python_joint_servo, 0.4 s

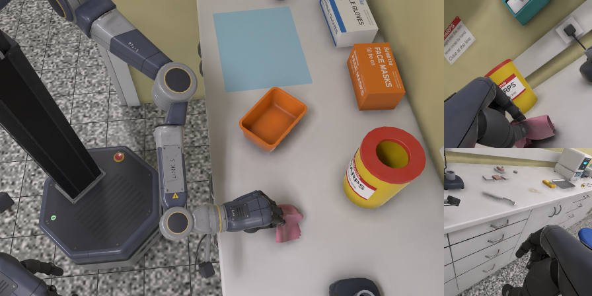R joints 74 88 -83 118 65 -59 66, 490 -222 172, 14 33 -93, 98 -18 8, 28, tips 15 17 124, 15 77 125, 7 44 75, -10 40 66, -22 39 59. L joints -3 68 -87 39 -6 -91 106, 711 160 62, 43 53 -73, -47 -56 -68, 0, tips 15 -37 124, 17 -51 125, 7 -45 63, -10 -43 56, -22 -42 51. Torso joints 568. Camera 790 -129 900, -31 37 -87, 77 64 -1
right.servo_j([1.291, 1.529, -1.443, 2.059, 1.138, -1.027, 1.153])
right.gripper.move(0.028)
right.move_thumb(0.015, 0.017, 0.124)
right.move_index(0.015, 0.077, 0.125)
right.move_middle(0.007, 0.044, 0.075)
right.move_ring(-0.010, 0.040, 0.066)
right.move_little(-0.022, 0.039, 0.059)
left.servo_j([-0.059, 1.179, -1.517, 0.678, -0.103, -1.595, 1.850])
left.gripper.move(0.000)
left.move_thumb(0.015, -0.037, 0.124)
left.move_index(0.017, -0.051, 0.125)
left.move_middle(0.007, -0.045, 0.063)
left.move_ring(-0.010, -0.043, 0.056)
left.move_little(-0.022, -0.042, 0.051)
torso.move(0.568)

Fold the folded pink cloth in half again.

right.gripper.move(0.029)
right.move_thumb(0.015, 0.016, 0.124)
right.move_middle(0.007, 0.044, 0.074)
left.servo_j([-0.145, 1.184, -1.449, 0.574, -0.045, -1.547, 1.836])
left.move_thumb(0.016, -0.050, 0.120)
left.move_index(0.019, -0.039, 0.121)
left.move_ring(-0.010, -0.042, 0.056)
left.move_little(-0.021, -0.042, 0.051)
